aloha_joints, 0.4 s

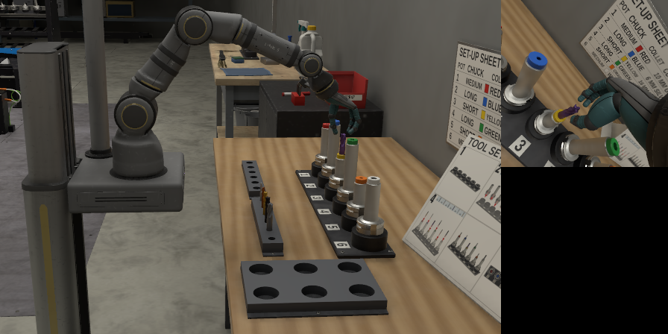R joints 0 27 5 88 -2 27 -1, 612 56 212, 3 1 -100, 99 11 3, 28, tips 13 19 104, 20 60 106, 5 59 105. Torso joints 573. Base. Camera 211 -1543 616, 9 95 -30, 100 -9 2
[0.000, 0.466, 0.090, 1.530, -0.028, 0.473, -0.018, 0.34, 0.013, 0.019, 0.104, 0.020, 0.060, 0.106, 0.005, 0.059, 0.105, 0.573, 0.000, 0.000, 0.000]

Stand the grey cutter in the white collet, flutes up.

[0.164, 0.282, 0.165, 1.770, 0.090, 0.437, -0.204, 0.35, 0.013, 0.019, 0.104, 0.020, 0.060, 0.106, 0.005, 0.059, 0.105, 0.573, 0.000, 0.000, 0.000]
